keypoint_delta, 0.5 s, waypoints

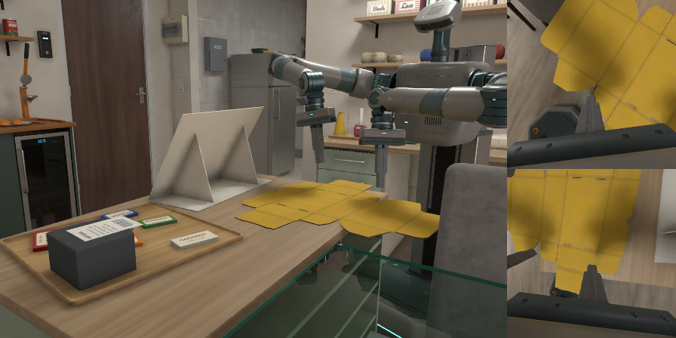R 223 249 1307, 11 98 -17, -76 19 63, 0. L 388 298 1170, -3 98 -22, -100 -3 1, 0. Base. Camera 345, 0 21 98, 100 0 0

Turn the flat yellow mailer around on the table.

R536540326524490487518494475 L564532505487494481494492471 B500500500
